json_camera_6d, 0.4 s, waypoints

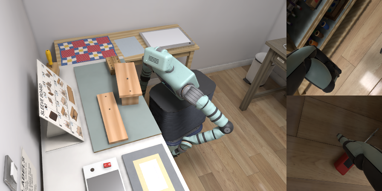R -95 149 2346, -75 34 57, 62 66 43, 25, tips 46 87 63, 22 121 81, 4 129 85. L 258 466 1719, 25 65 72, 95 -30 -6, 0, tips 18 -37 68, 15 -39 104, 5 -37 62. Base. Camera 1867, 5 -71 -70
{"right": {"position": [-0.095, 0.149, 2.346], "rotation": [0.234, -0.673, 0.702, 0.620, 0.659, 0.425], "gripper": 0.025, "thumb": [0.046, 0.087, 0.063], "index": [0.022, 0.121, 0.081], "middle": [0.004, 0.129, 0.085]}, "left": {"position": [0.258, 0.466, 1.719], "rotation": [-0.183, -0.699, 0.692, 0.951, -0.304, -0.055], "gripper": 0.000, "thumb": [0.018, -0.037, 0.068], "index": [0.015, -0.039, 0.104], "middle": [0.005, -0.037, 0.062]}, "base": [0.000, 0.000, 0.000]}

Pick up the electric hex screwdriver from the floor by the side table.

{"right": {"position": [-0.094, 0.148, 2.345], "rotation": [0.234, -0.674, 0.700, 0.619, 0.659, 0.428], "gripper": 0.025, "thumb": [0.046, 0.088, 0.063], "index": [0.022, 0.122, 0.080], "middle": [0.004, 0.129, 0.085]}, "left": {"position": [0.258, 0.467, 1.719], "rotation": [-0.183, -0.701, 0.690, 0.951, -0.304, -0.056], "gripper": 0.000, "thumb": [0.018, -0.037, 0.068], "index": [0.014, -0.040, 0.104], "middle": [0.005, -0.037, 0.062]}, "base": [0.000, -0.004, 0.014]}
